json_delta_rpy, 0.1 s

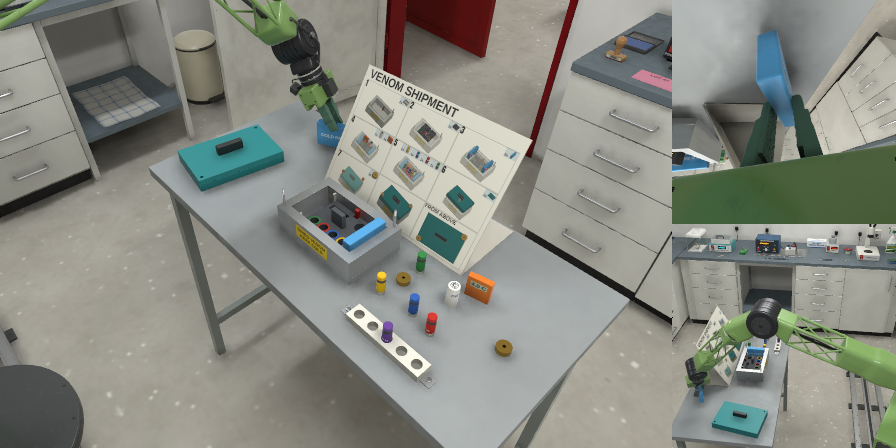R 1084 216 62, 34 -29 -89, 65 76 0, 21. Base. Camera 721 -900 818, 22 70 -68, 95 -31 -1

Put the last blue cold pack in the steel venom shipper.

{"arm": {"position": {"x": -0.3, "y": 0.2, "z": 13.4}, "grip": 0.00}}
